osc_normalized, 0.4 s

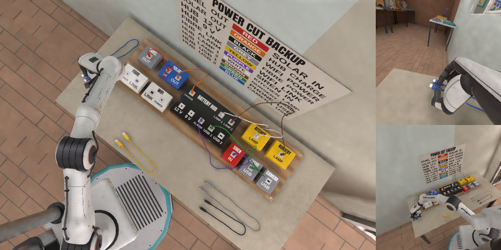R 324 667 28, -36 0 -93, -16 98 6, 1, tips 25 49 155, 26 81 157, 9 64 89, -14 62 79, -31 60 72. Base. Camera 529 49 1277, 7 13 -99, 86 -51 0

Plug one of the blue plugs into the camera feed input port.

[-0.002, -0.001, 0.132, 0.000, 0.000, 0.000, 1.00, 0.000, 0.000, 0.000, -0.005, 0.008, 0.004, 0.000, 0.000, 0.000, 0.000, 0.000, 0.000, 0.000, 0.000, 0.000, 0.000, 0.000, 0.000]
